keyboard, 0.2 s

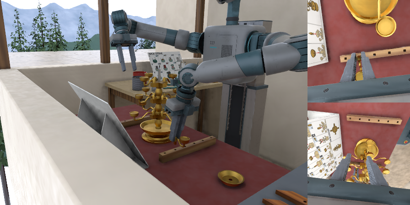R -117 153 1182, 21 91 -35, 85 0 52, 46. L 86 377 877, -16 97 21, 81 1 59, 15. Base. Camera 463, 0 26 96, 100 -1 0

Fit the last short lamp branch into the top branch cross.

R> a34 f20 w23 k2 e1 l1 L> a11 r38 w9 x15
